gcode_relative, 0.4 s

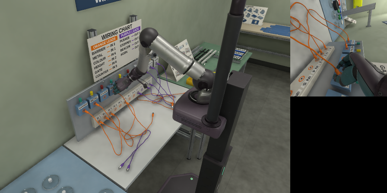R 622 72 237, 66 2 -75, -3 100 0, 11, tips 15 28 124, 15 65 125, 7 43 74, -10 41 66, -22 40 59. Base. Camera -252 930 1055, 49 -66 -58, -81 -59 0

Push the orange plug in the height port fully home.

G91 G1 X0.3 Y-0.2 Z-0.1 A0.0 B0.0 C0.0 S4.2
M100 (thumb) -0.1 5.2 0.0
M100 (index) -0.4 -3.8 0.0
